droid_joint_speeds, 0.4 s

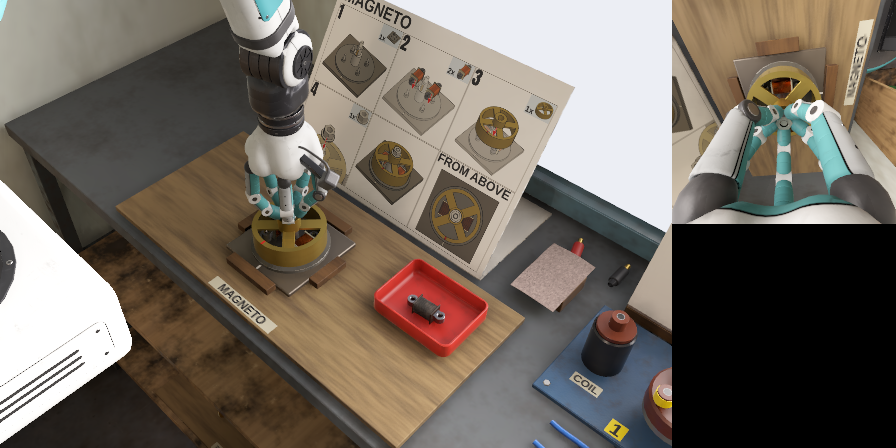R joints -14 50 110 0 20 -105, 518 116 98, 0 0 -100, -49 87 0, 16, tips 0 -15 146, 14 -5 146, 10 13 147, -10 14 146, -15 -4 147. Torso joints 849. Camera 40 -462 817, 49 50 -71, 70 -71 -1

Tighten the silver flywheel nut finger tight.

[0.00, 0.00, -0.01, 0.00, 0.00, 1.75, 0.99, 0.000, -0.002, 0.002, 0.002, 0.000, 0.002, 0.000, 0.000, 0.000, 0.000, 0.000, 0.000, 0.000, 0.000, 0.000, 0.000]
